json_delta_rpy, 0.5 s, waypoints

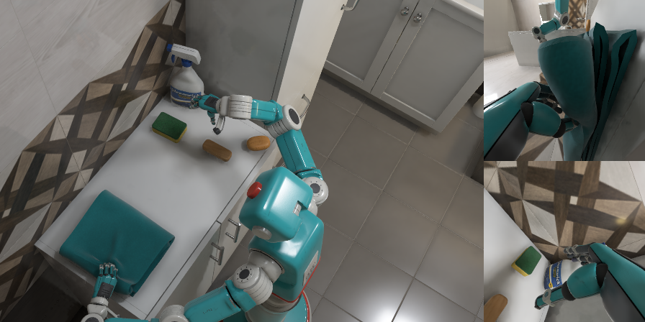R 430 -159 213, 21 1 -98, 98 -1 21, 63, tips 10 -8 81, 14 69 82, 3 70 83, -8 70 80, -19 69 68. L 411 314 44, 61 -49 -62, 8 82 -57, 19, tips 10 -16 82, 14 -46 83, 3 -45 82, -9 -44 81, -19 -45 72. Camera 2 519 1513, 18 -42 -89, -84 -54 9

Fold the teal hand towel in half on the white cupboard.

{"right": {"position": {"x": 0.0, "y": 0.2, "z": 0.0}, "rotation": {"roll": 0.1, "pitch": 0.0, "yaw": 0.0}}, "left": {"position": {"x": -0.7, "y": -5.3, "z": 3.9}, "grip": 0.64, "thumb": {"thumb_x": 3.1, "thumb_y": 14.7, "thumb_z": -0.8}, "index": {"index_x": 0.0, "index_y": -7.4, "index_z": 0.0}, "middle": {"middle_x": -0.1, "middle_y": -7.7, "middle_z": 0.2}, "ring": {"ring_x": 0.0, "ring_y": -9.5, "ring_z": 0.1}, "little": {"little_x": 0.9, "little_y": -10.2, "little_z": -0.2}}}
